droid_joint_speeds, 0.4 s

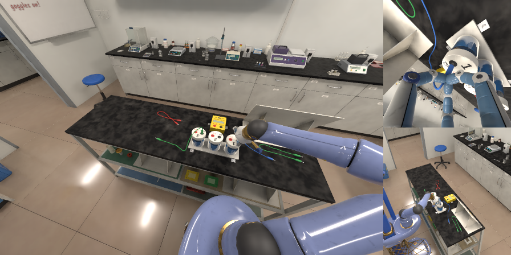R joints -111 -51 -84 131 92 -53 146, 513 31 152, 54 4 -84, -28 95 -13, 0, tips 0 -9 133, 5 3 131, -7 6 134. Torso joints 530. Base. Head 15 47. Camera 17 172 704, 66 18 -73, 26 -97 0

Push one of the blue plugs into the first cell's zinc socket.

[-0.32, -0.07, -0.14, -0.53, 0.73, -0.45, -0.62, 1.00, 0.000, 0.003, -0.003, -0.003, -0.003, -0.004, 0.004, -0.001, -0.004, 0.000, 0.000, 0.000, 0.000, 0.00, 0.00]
